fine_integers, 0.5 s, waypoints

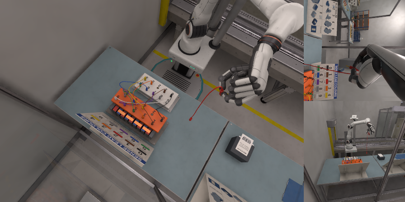R 595 263 568, 52 -54 -66, 77 63 10, 0, tips 26 51 155, 27 77 157, 9 64 88, -14 61 79, -31 60 72. Base. Camera 943 160 1113, -32 -14 -94, -53 85 5
59474,26323,56816,10453,20703,-3475,0,2598,5134,15476,2652,7715,15723,936,6401,8828,-1444,6114,7913,-3131,5967,7187,0,0,0

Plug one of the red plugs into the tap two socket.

59544,26151,56720,10453,20711,-3471,45,2781,5941,15175,2705,6903,15223,934,6403,8829,-1504,6172,7848,-3074,5962,7178,-1,4,0
